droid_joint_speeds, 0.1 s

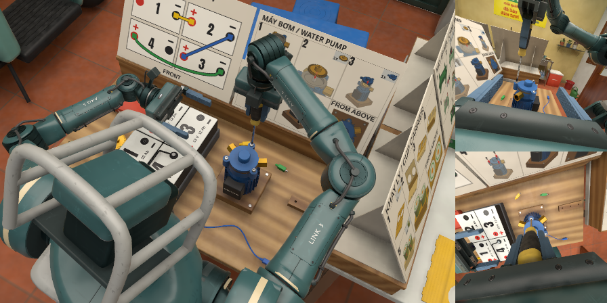R joints 103 12 -85 72 -81 101 -118, 509 -22 314, 1 0 -100, 0 -100 0, 29. L joints 38 50 -43 92 -32 63 -86, 466 128 244, 0 -100 0, -100 0 0, 110. Torso joints 357. Base. Camera -98 -231 1163, 48 22 -85, 47 -88 3

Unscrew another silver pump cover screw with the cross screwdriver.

[0.01, -0.04, 0.00, -0.07, 0.00, 0.01, -0.03, 1.00, 0.00, 0.00, 0.00, 0.00, 0.00, 0.00, 0.00, 0.00, 0.000, 0.000, 0.000, 0.00]
